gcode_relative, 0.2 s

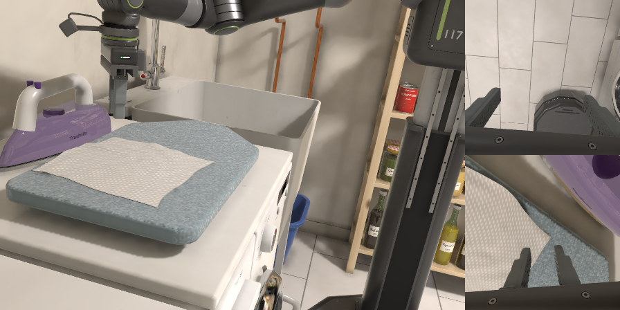R 434 -661 107, 0 0 -100, -76 -65 0, 30. L 641 234 82, 0 0 -100, 0 -100 0, 110. Camera 1178 -245 334, -92 -22 -33, -28 95 11

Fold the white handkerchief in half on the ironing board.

T1 G91 G1 X-0.5 Y-2.5 Z-8.2
